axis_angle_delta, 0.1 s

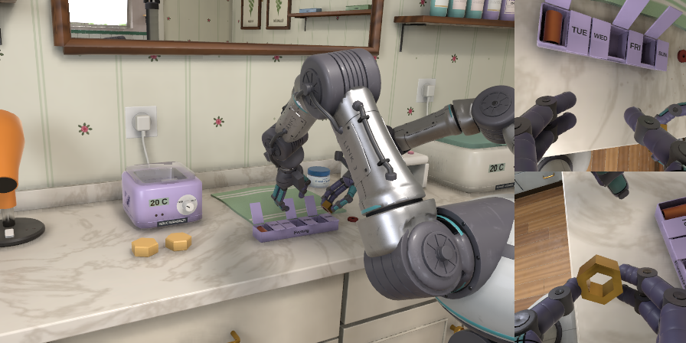R 402 22 898, 1 73 -68, 99 -12 -12, 20, tips 0 -16 96, 8 16 97, -8 15 96. L 427 99 913, 40 -38 -84, 0 -91 41, 30, tips 0 21 96, 8 -21 97, -8 -20 97. Camera -358 587 1224, 86 -44 -27, -45 -89 3

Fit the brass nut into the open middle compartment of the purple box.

right position: 0.0 0.0 0.0; gripper: 0.5; thumb: 0.0 0.9 -0.3; index: 0.0 -0.8 -0.2; middle: 0.0 -0.6 -0.2
left position: -3.9 -2.3 1.4; rotation: -0.99 -0.13 0.09 11.6; gripper: 3.0; thumb: 0.0 0.0 0.0; index: 0.0 0.1 0.0; middle: 0.0 0.0 0.0
